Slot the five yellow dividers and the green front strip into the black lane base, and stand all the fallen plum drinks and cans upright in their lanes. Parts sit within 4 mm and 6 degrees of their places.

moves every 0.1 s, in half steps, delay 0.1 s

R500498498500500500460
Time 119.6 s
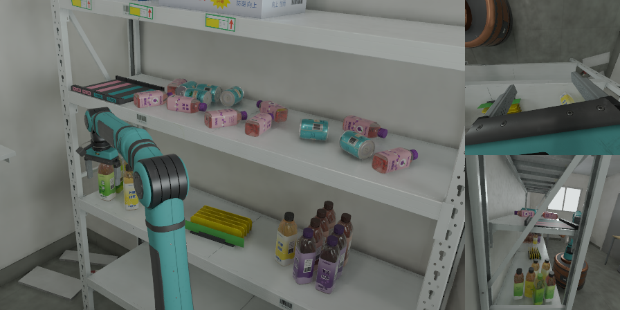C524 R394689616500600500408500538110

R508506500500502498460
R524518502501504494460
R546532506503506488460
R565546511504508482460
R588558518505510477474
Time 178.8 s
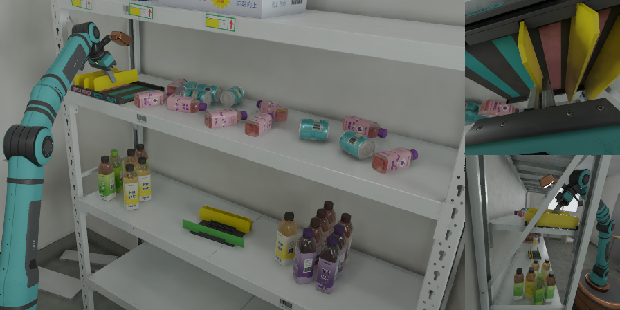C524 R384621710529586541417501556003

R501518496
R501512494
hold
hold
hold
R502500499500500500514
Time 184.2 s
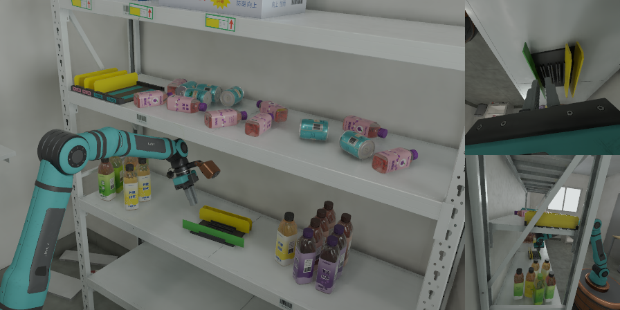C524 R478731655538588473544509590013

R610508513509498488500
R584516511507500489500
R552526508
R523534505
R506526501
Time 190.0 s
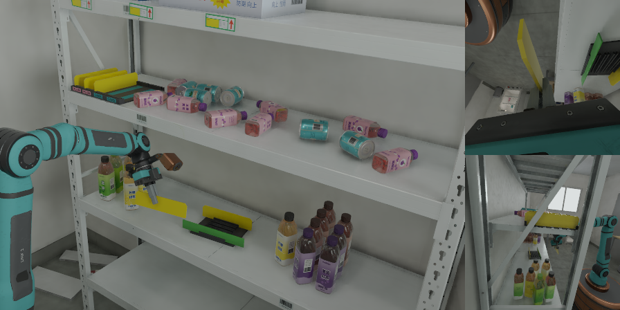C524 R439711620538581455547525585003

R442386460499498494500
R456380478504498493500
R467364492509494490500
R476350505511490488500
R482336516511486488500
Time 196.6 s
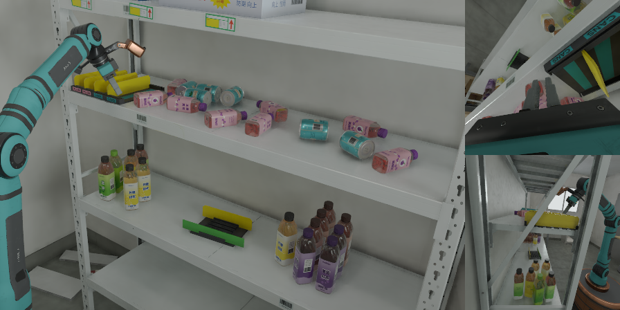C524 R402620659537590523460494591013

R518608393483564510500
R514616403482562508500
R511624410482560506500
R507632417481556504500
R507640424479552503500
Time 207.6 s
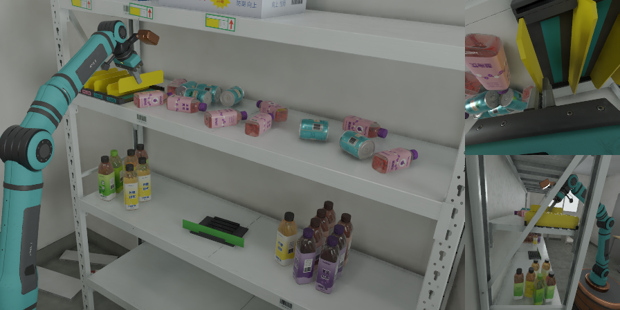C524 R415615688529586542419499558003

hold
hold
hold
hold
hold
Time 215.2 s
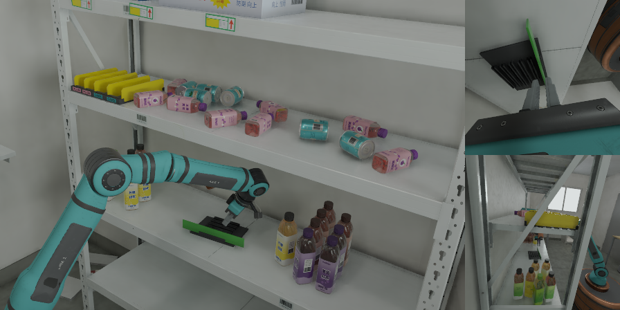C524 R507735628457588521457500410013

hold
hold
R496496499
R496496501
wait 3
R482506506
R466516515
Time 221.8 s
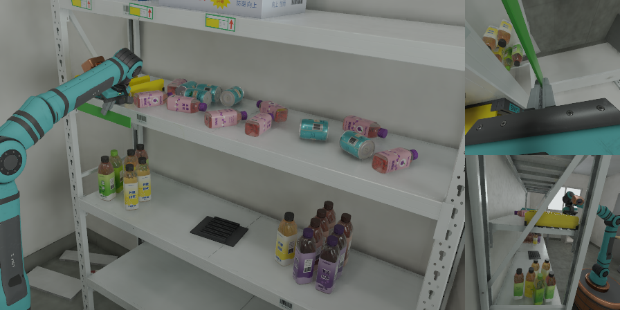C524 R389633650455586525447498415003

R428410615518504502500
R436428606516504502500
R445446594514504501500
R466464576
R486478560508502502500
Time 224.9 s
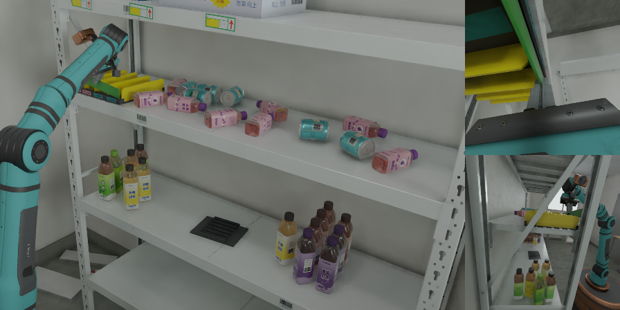C524 R373616683456581539444509417003

R497500495
R497500495
R499498496
R500500498498502501500
R502502499495502503500
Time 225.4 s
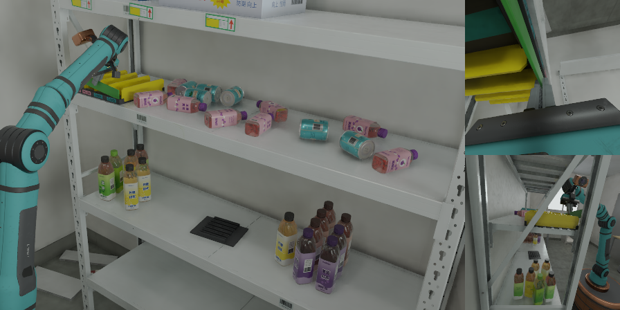C524 R373617683455580539445509417003

R504504499493502504500
R505508497491500504500
R505514495489500502500
R503516497488502499500
R502518499487502495500
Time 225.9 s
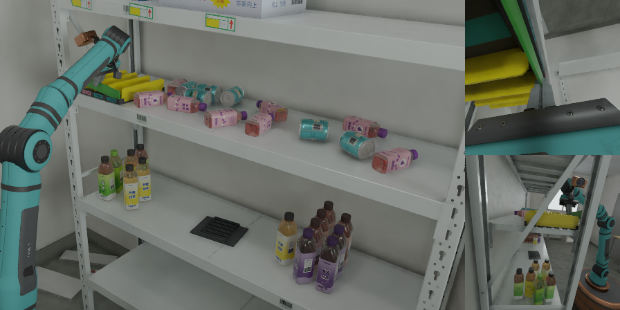C524 R374618683454581535444504417003

R499518498487502493500
R497518497488500491500
R497516497492500492500
R495514497494500492500
R495510497495500495500
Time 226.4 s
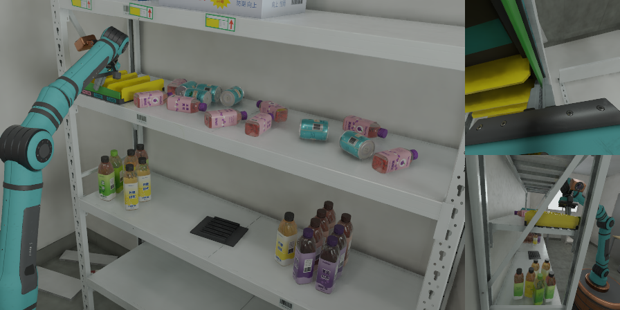C524 R374623684459586529444501417003

R495508497
hold
hold
hold
R497500495500500502514
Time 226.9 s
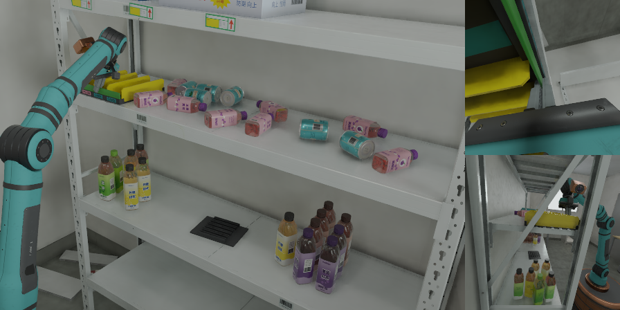C524 R374624684461588527443501418003

R497500495500500502509
hold
hold
R500490500
R500476500
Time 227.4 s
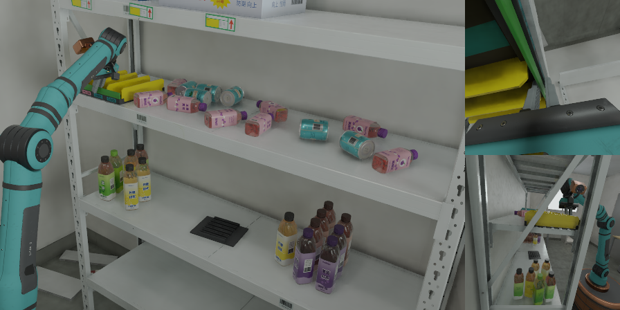C524 R373625684461588527444500417012

R500462498
R499454496498500500500
R491460488495504503500
R480474473492510508500
R466488453487518513500
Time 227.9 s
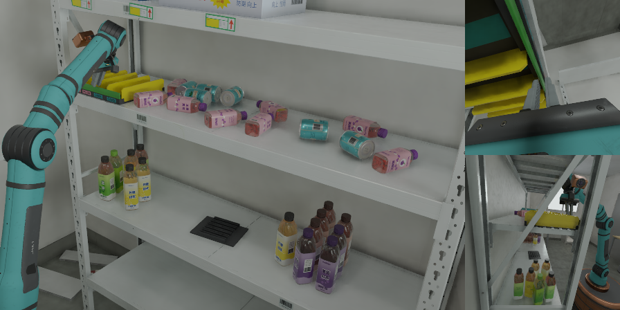C524 R372618683460588526442498418012

R456498434480526516500
R452500415476536517500
R454502399472546516500
R457498385470552514500
R461496376471556510500
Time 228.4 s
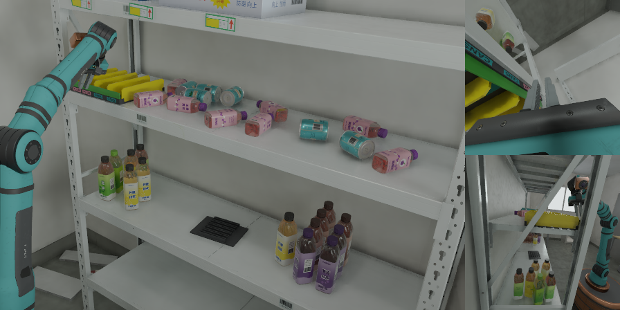C524 R364618668456587522426479436012

R466498373472560508500
R468506372473560508500
R472512370474560506500
R478514374476558507500
R479514384478554505500
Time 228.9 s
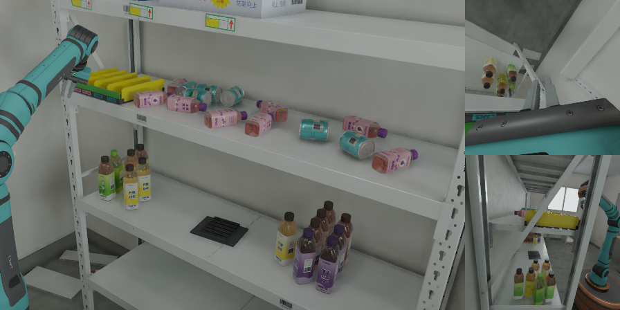C524 R357619641460589523409465479012

R482516399480548506500
R484516418485538505500
R486514435489528504500
R492510455492518500500
R496504474496510499500
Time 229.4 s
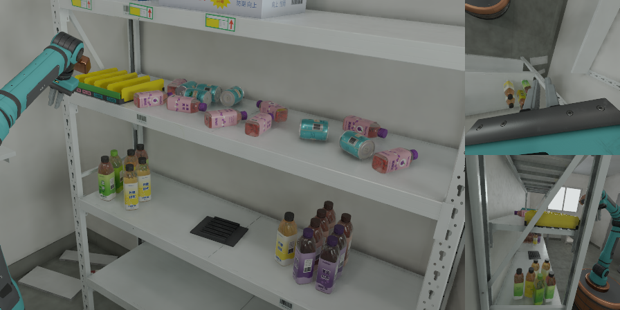C524 R353623623464590523409460511012

hold
hold
hold
hold
B503496500
B507489500
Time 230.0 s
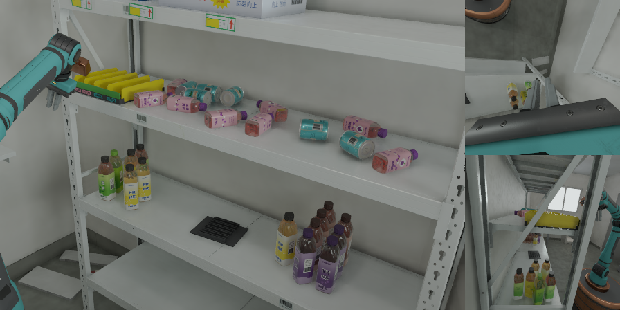C524 R353623621465591523409461514012

B513480500
B518471500
R503498497 B523464500
B527457500
B530452500
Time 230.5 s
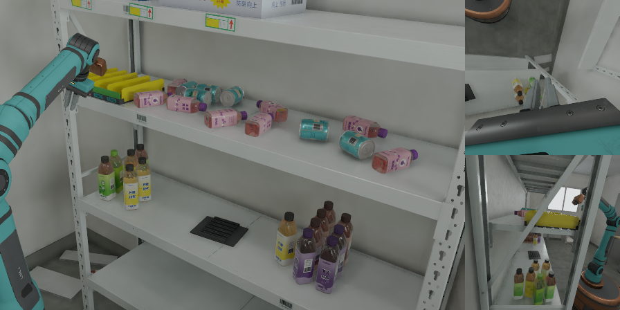C524 R370623624465591523409461514012

B533447500
B535444500
B537442500
B537442500
B536442500
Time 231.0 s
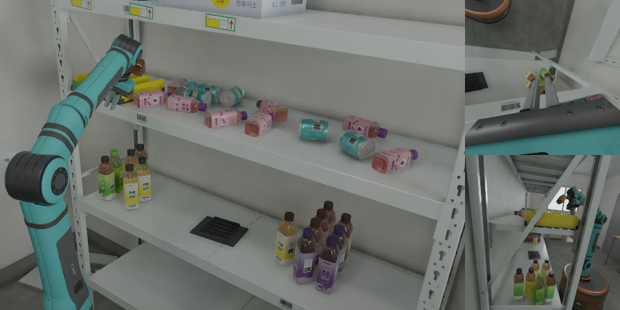C524 R404623631465591523409461514012

B535444500
B533447500
B531451500
B527457501
B523464501
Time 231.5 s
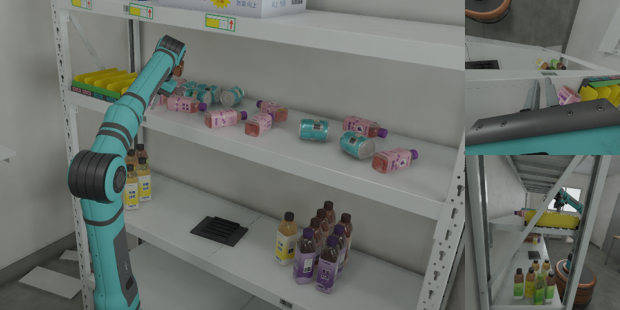C524 R437623636465591523409461514012

B518471500
B513479500
B508488500
hold
hold
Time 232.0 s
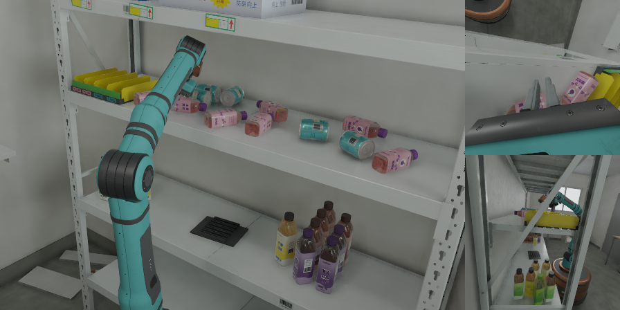C524 R451623639464591523409461514012

hold
hold
R494492507499506506539
R488482518497514512500
R480472532495526519500
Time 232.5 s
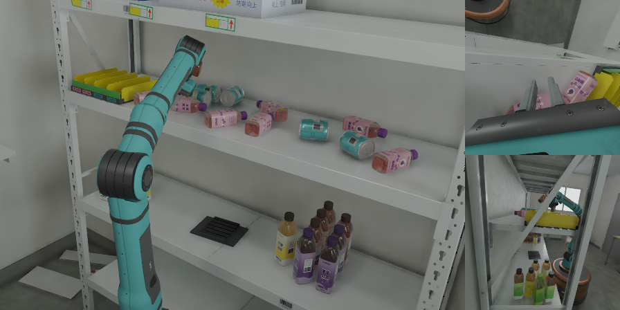C524 R450622639464590524410460516033

R478462544494534525500
R479454555493540529500
R484448562495544530500
R491450568496546528500
R498454569495546523500
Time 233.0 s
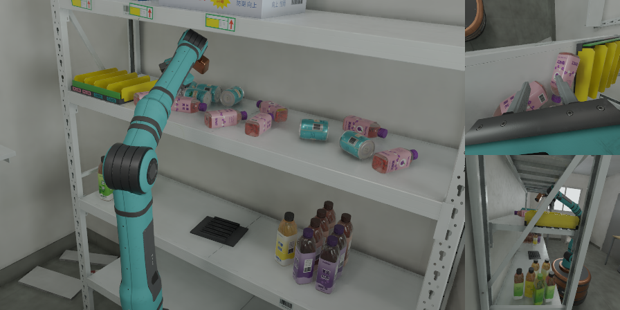C524 R446614650455584531426446540051

R509464576495548519500
R520474583494550517500
R526484582493550515500
R530492575493546511500
R527496560494538507500
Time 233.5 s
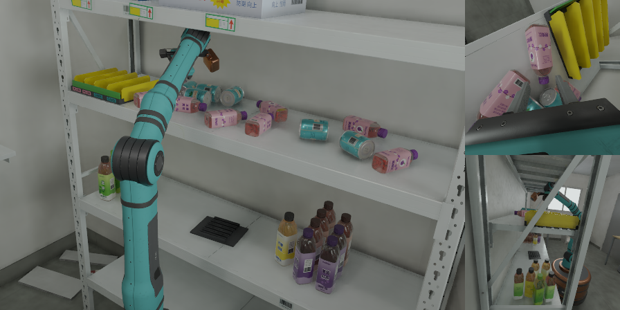C524 R449608667457580542453440565051

R522496540497528505500
R513496522
R506498510500508502500
hold
hold
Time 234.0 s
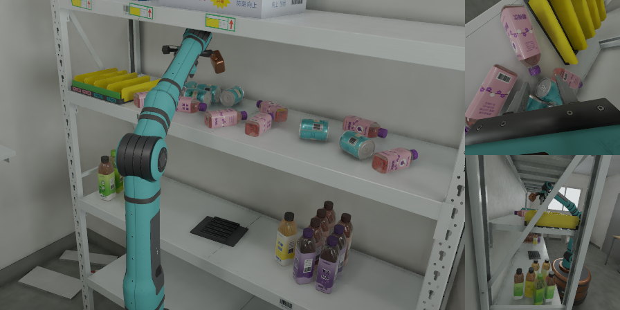C524 R452608675462580547466441573051

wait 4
R501496496
hold
hold
hold
R498508500493498494500
R493518503486498489500
R490528508481496485500
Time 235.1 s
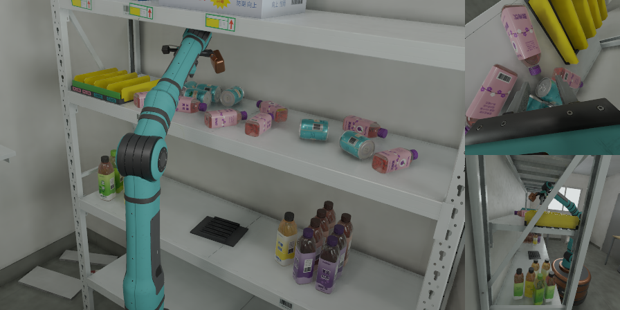C524 R452609675463581545465442574051

R486532509477494482500
R484536509475494482500
R484536507475494482500
R482534506475494482500
R484534507475494482500
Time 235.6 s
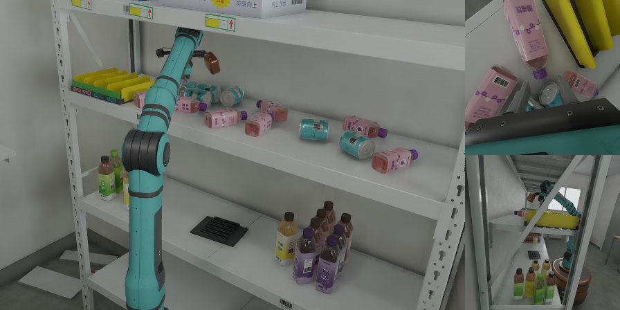C524 R449616677472591530456460580051

R484532507475494482500
R488532506477494482500
R491532502479494485500
R494530499480496487500
R495528497486498491500
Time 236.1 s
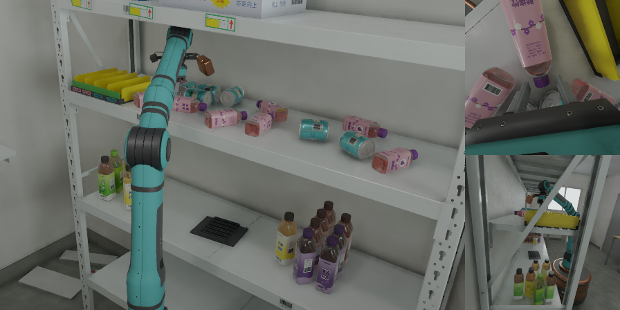C524 R447624678483598513449480583051

R499524496491498494500
R499516496
hold
hold
hold
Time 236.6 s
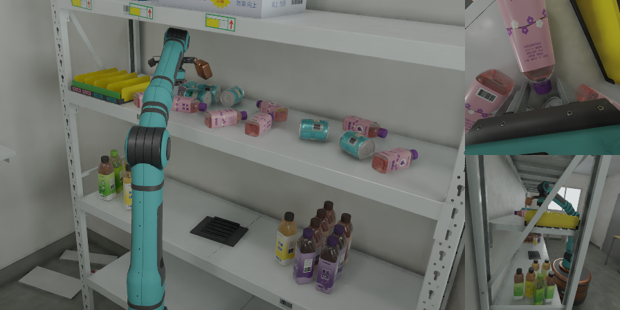C524 R446628678487599508447486584051

hold
R501498496500500500460
R501498496500500500460
R501498496500500500460
R500498498500500500470
hold
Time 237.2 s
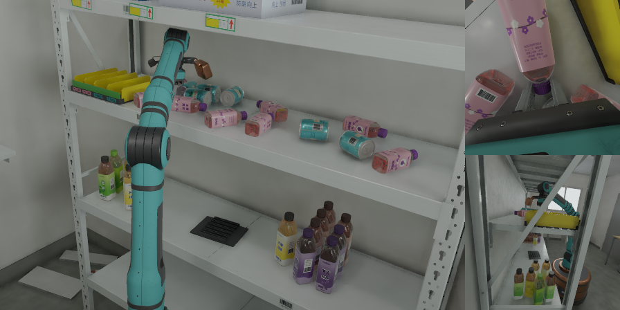C524 R446628678487599508447486584030

hold
R500492498
R502482499
R498470500504498501500
R486462499505492505500
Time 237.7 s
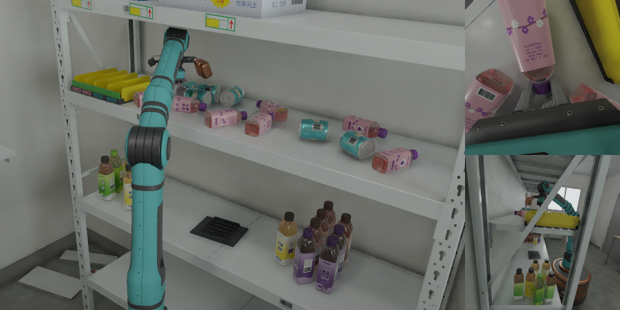C524 R446627679487599508447486584030

R473460500510486509500
R460460503514478511500
R456464504517476514500
R458468503516476512500
R469476501512482511500
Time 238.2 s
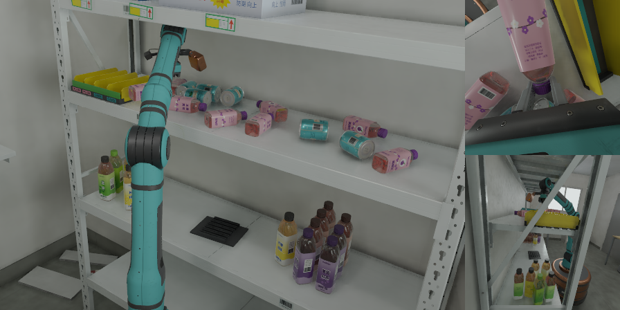C524 R439620680480597514438476575030

hold
hold
hold
hold
hold
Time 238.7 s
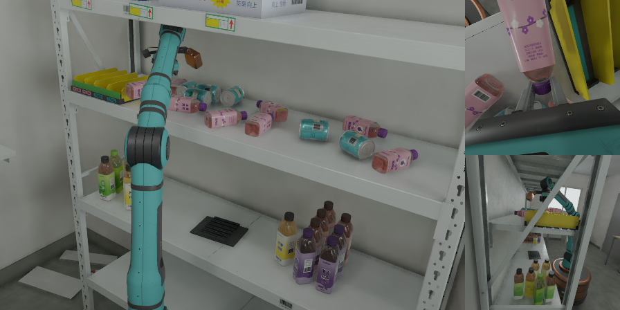C524 R436618680476596517434471570030

R486488499505492505500
R467480499510484510500
R445470500517474514500
R428466500523466518500
R418464501524462520500
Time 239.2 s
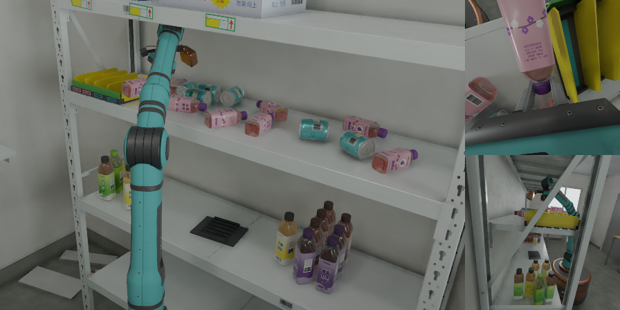C524 R431615681470593520429464561030

R413466503526460522500
R409468502526462522500
R406468499526464522500
R406466499524466522500
R405466501522466521500
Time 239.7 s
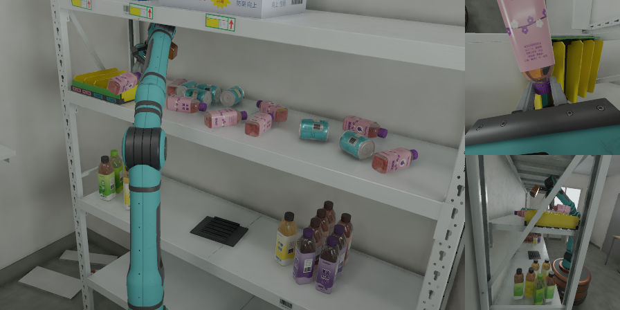C524 R412609681451583526423445531030

R390472503519466523500
R373482508519468523500
R357494508516470520500
R348506508512472517500
R349516504506478510500
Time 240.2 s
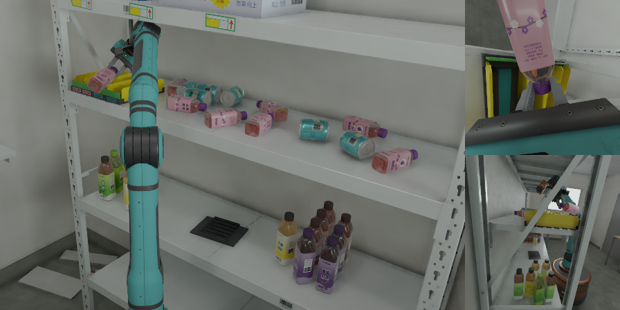C524 R386606683434572523427432505030

R352522501503484503500
R355524495502490492500
R359526490502498482500
R376522488504506474500
R401512485508512467500
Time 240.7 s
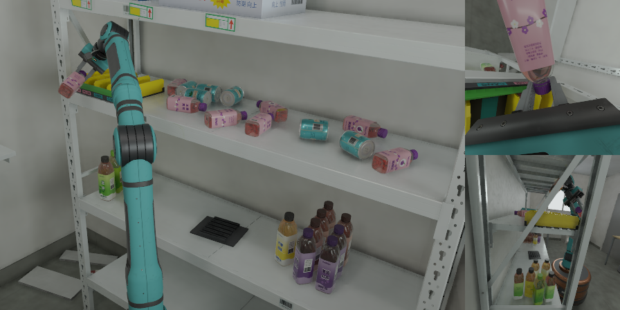C524 R355612684436574520424435496030

R433502487512518458500
R457494490516526450500
R477490495519534443500
R489488502522540441500
R499480504526544440500
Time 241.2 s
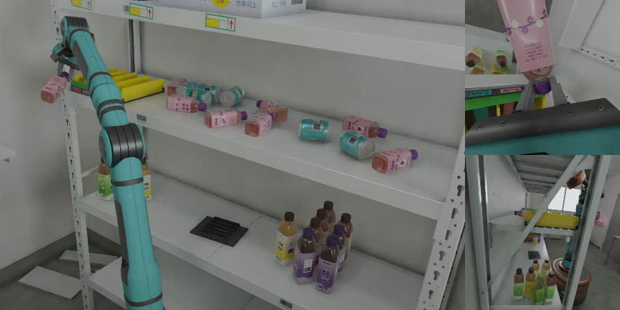C524 R343613682468587537407464505030

R507468504530546443500
R512448501534546448500
R515430495537544455500
R520422494537540463500
R522422493537532474500
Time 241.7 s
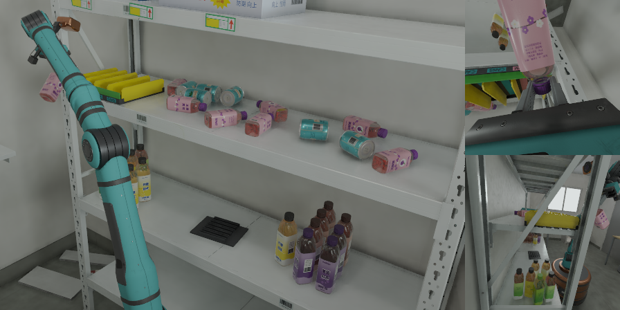C524 R344604683516578560405496531030

R518438500531520481500
R513456505526510485500
R507476506516504491500
hold
hold
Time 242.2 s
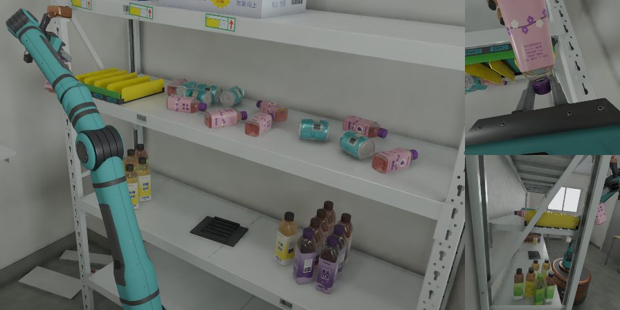C524 R347595684532562571409500542030

hold
R501496496500500500500
hold
R502494500505500497500
R502488509512500494500
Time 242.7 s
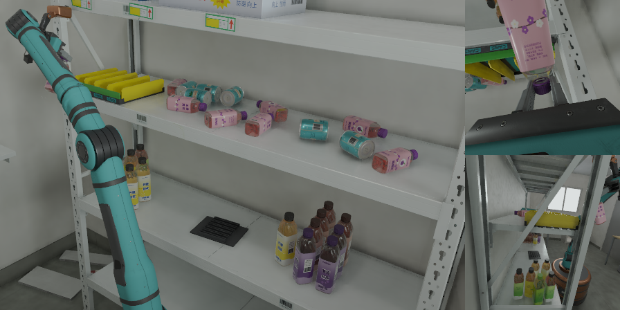C524 R347594685533562571409500542030

R504482519523498489500
R503476530534498485500
R504470536541496481500
R504464538544496479500
R503462540546494478500
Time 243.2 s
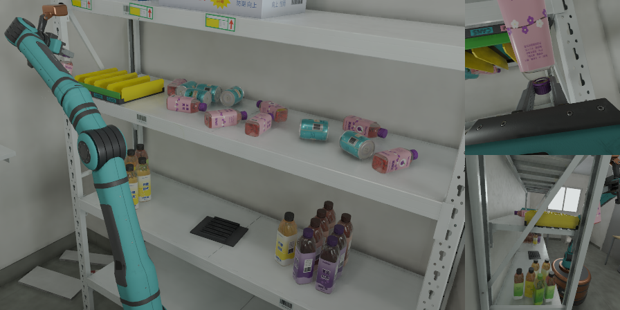C524 R347591691537542583409500541030

R506460538546496478500
R509464539544496479500
R513468540541496481500
R522478546535496483500
R533490553526498485500
